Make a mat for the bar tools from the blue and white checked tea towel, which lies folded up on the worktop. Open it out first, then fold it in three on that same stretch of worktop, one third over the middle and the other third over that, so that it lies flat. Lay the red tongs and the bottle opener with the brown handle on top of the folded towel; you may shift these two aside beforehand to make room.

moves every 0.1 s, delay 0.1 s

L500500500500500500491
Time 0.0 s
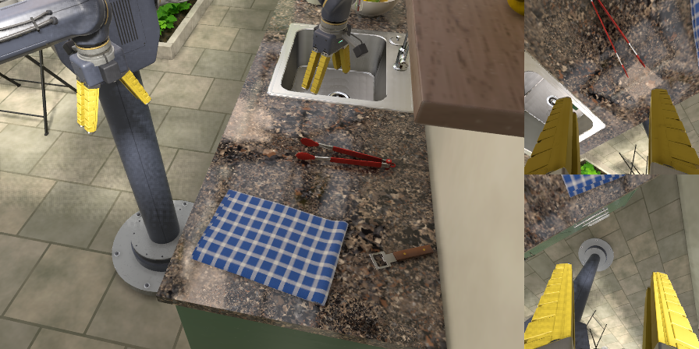C547 R417645428500600500431500427110e343593383 L540662486500600500431500427110e542617571

L505507494500496500500
L512517486500490500479
L518528478500485500500
L522535473500482500478
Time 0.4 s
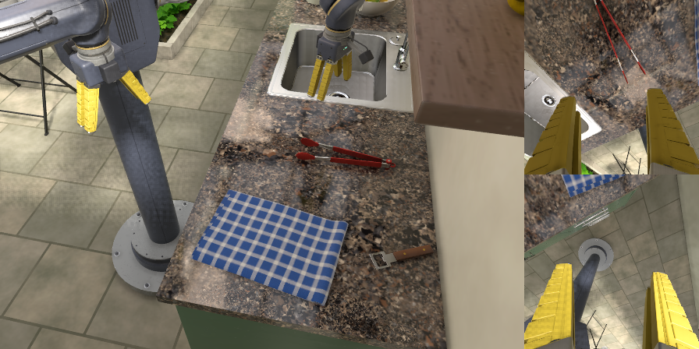C547 R417645428500600500431500427110e343593383 L544666482500600500439500421096e543618569

L523538471500482500500
L523540471500483499500
L522541473499485499500
L521542475499488499500
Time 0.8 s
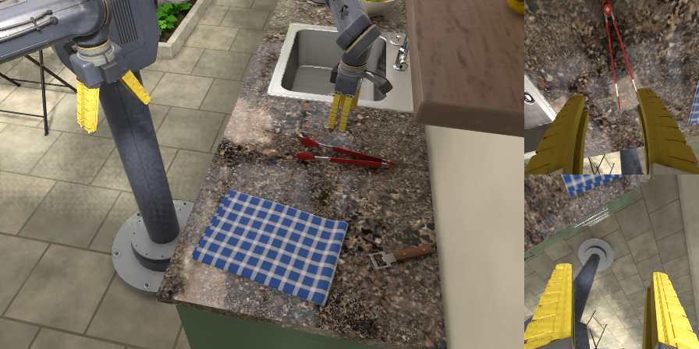C547 R417645428500600500431500427110e343593383 L553683470499600501461501408080e543625556

L519540477499491499500
L516536480499493499500
L511524487499495499500
L505510495
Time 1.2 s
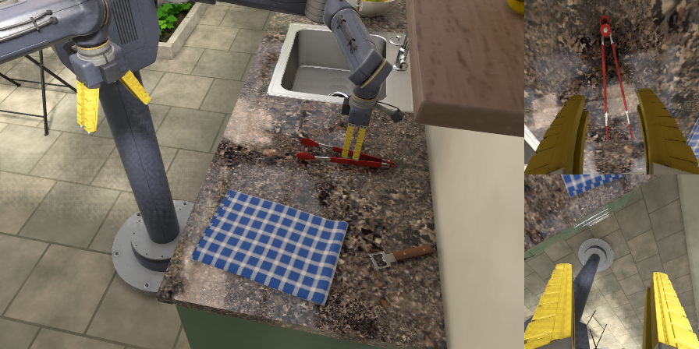C547 R417645428500600500431500427110e343593383 L561699461499600501473501404080e541633545

L501502499
hold
hold
L500505499
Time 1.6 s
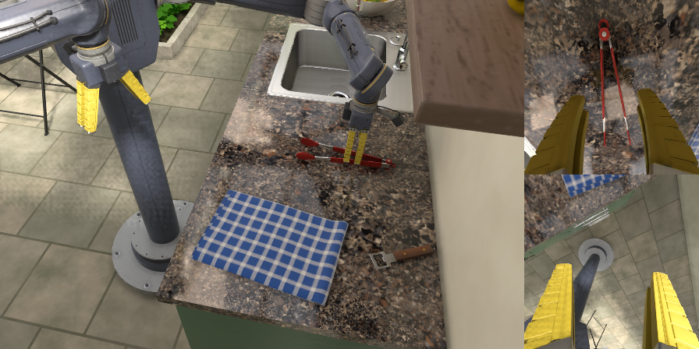C547 R417645428500600500431500427110e343593383 L562700460500600500474500403080e541635544

L500513499
L499518498
L499517499
L500514499
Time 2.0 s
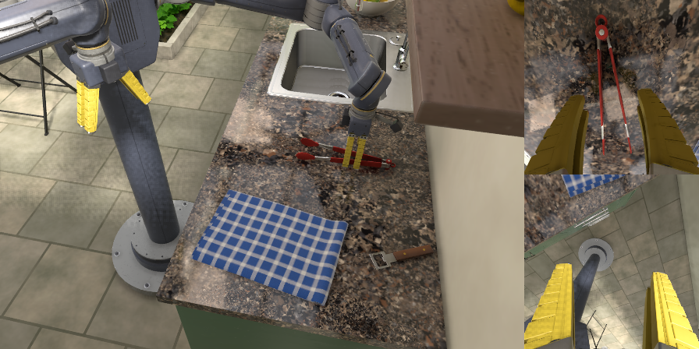C547 R417645428500600500431500427110e343593383 L562706460500600500474500403080e541637543

L500512500
L500508501
hold
hold
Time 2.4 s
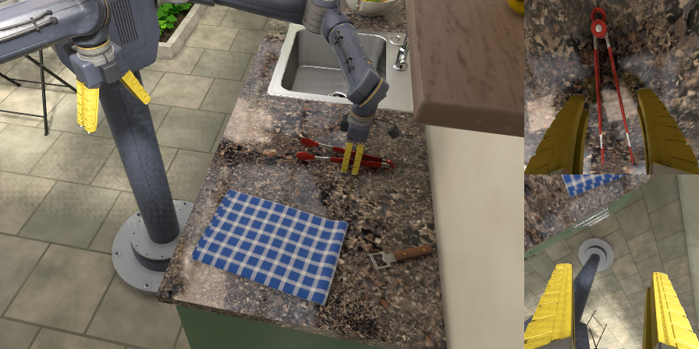C547 R417645428500600500431500427110e343593383 L562710460500600500474500403080e540640542

L500500500500500500460
L500500500500500500460
L500500500500500500460
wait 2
L500500500500500500460
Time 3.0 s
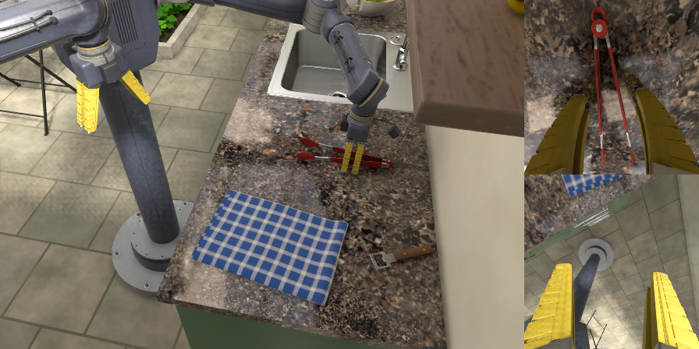C547 R417645428500600500431500427110e343593383 L562710460500600500474500403070e540640543

L500500500500500500460
L500500500500500500460
L500500499500500500490
L500500500500500500490
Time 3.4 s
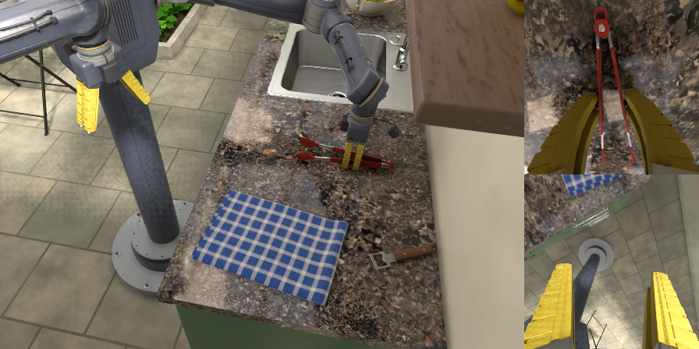C547 R417645428500600500431500427110e343593383 L562710460500600500474500403040e540640543

L500500500500500500490
L500500500500500500490
L500500500500500500490
L500500500500500500490
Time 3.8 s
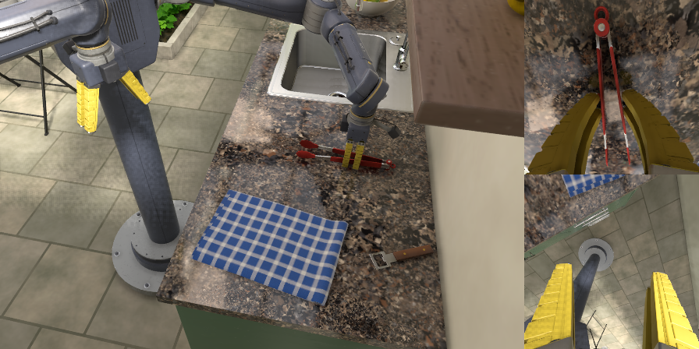C547 R417645428500600500431500427110e343593383 L562710460500600500474500403034e540640542

L500499500500500500490
L500499500500500500490
L500500500500500500490
L500500500500500500490
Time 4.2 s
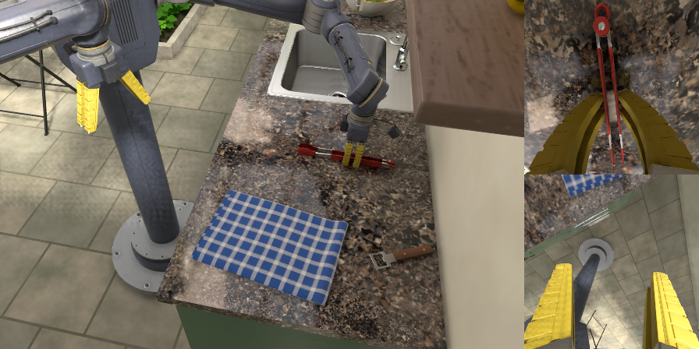C547 R417645428500600500431500427110e343593383 L562710460500600500474500403020e540640543

L500500500500500500491
L500499500500500500493
L500499500500500500494
L500500500500500500495
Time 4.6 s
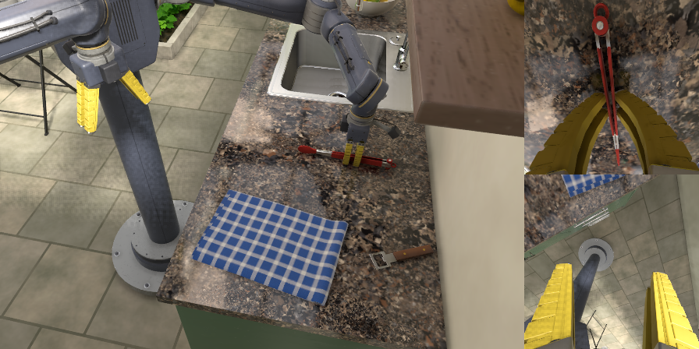C547 R417645428500600500431500427110e343593383 L562710460500600500474500403011e540640543

L500500500500500500495
hold
hold
L500490500
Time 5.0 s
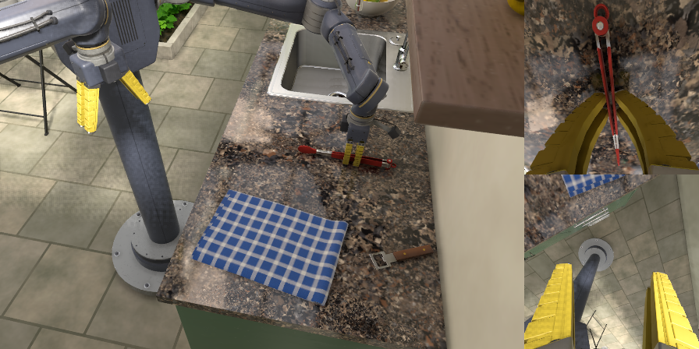C547 R417645428500600500431500427110e343593383 L562710460500600500474500403010e540640543

L500479501
L498472506500498500500
L495473513500496500500
L490480529500491500500
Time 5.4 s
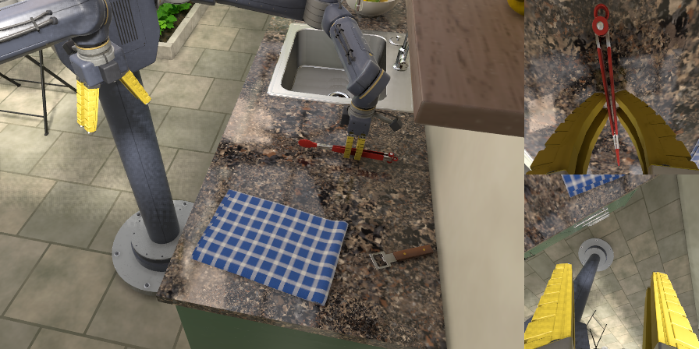C547 R416645428500600500431500427110e343593383 L561703461500600500475500403010e541636544

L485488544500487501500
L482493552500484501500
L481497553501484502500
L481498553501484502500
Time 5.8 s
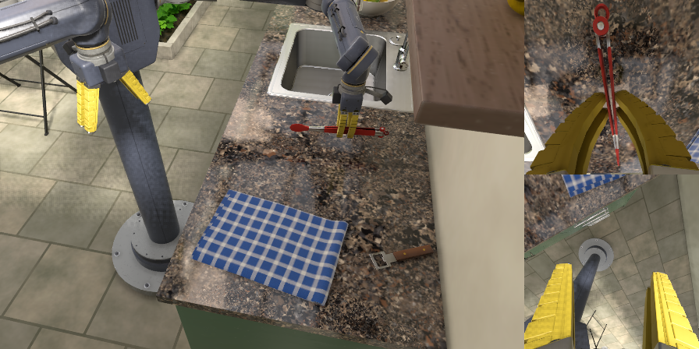C547 R417645428500600500431500427110e343593383 L555697477501600499493499400010e543631563

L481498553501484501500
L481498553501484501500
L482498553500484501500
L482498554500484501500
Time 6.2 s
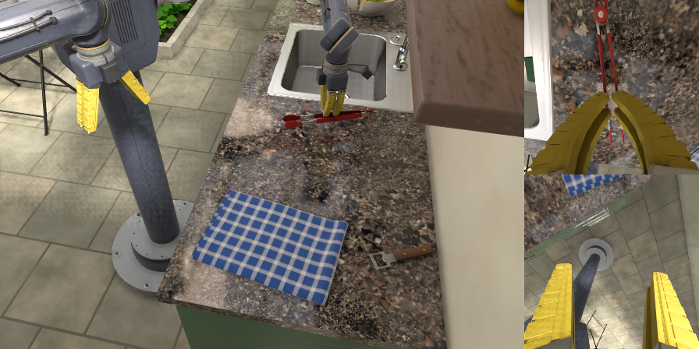C547 R416645428500600500431500427110e343593383 L547696500501600500517500401001e540628585

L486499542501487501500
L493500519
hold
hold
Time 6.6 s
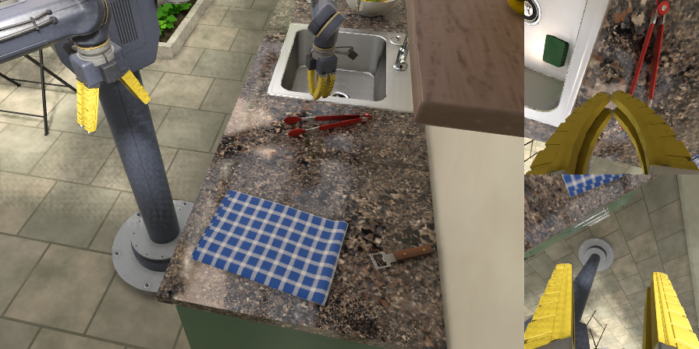C547 R416645428500600500431500427110e343593383 L541695516501600500533499406000e535626602

hold
L505502494500502500533
L509504487500504500540
L513505482500505500540
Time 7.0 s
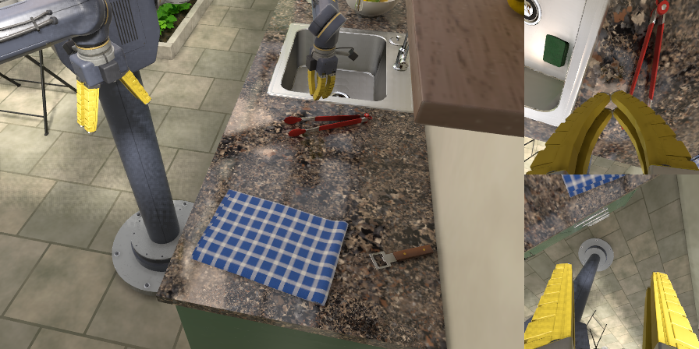C547 R417645428500600500431500427110e343593383 L542696515500600500532500405000e535626601

L515505480500506500540
L516506478500507500540
L515506479500506500540
L514505481499506500539
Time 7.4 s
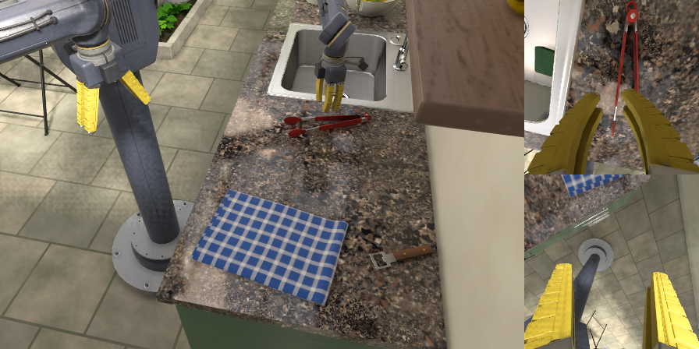C547 R417645428500600500431500427110e343593383 L548698507500600500524500403040e538628592

L511504485499505499500
L506502491
hold
L501500501500500500500
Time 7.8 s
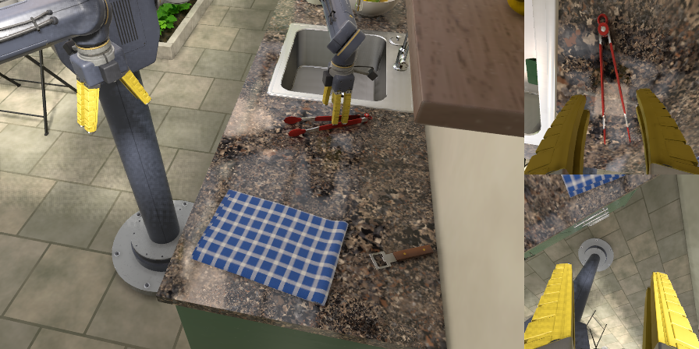C547 R417645428500600500431500427110e343593383 L553700500500600500517500401080e540630585

hold
L500500500
hold
hold
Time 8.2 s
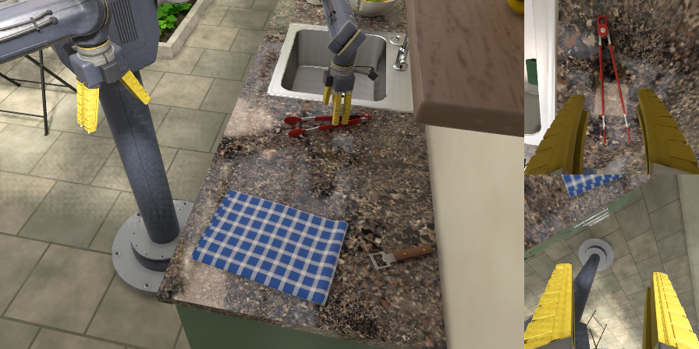C547 R417645428500600500431500427110e343593383 L553700501500600500517500401080e540630585

hold
L501510500
L502519500
L501521501
L500518500
